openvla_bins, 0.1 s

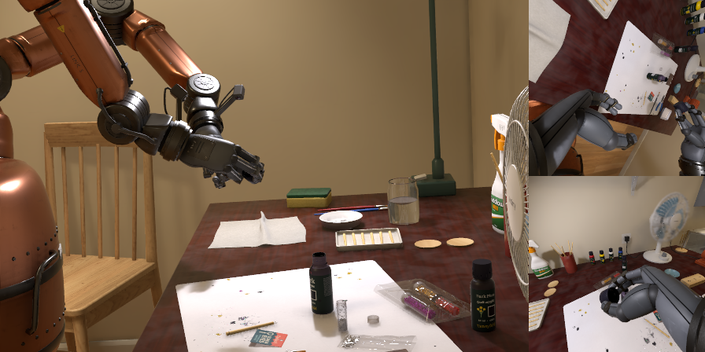R -24 -5 1403, 59 46 66, 71 10 -70, 20, tips 14 23 104, 20 56 105, 5 55 105, -8 36 47. L -90 -24 1580, -8 21 -97, -34 -92 -18, 46, tips 13 -10 104, 19 -69 105, 5 -69 105, -9 -33 56. Camera 503, -8 -97 -21

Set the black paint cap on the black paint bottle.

124 128 134 134 120 119 16 128 128 128 128 128 128 128 128 128 128 128 128 128 128 128 128 128 128 144 128 128 128 128 128 128 128 128 128 128 128 128
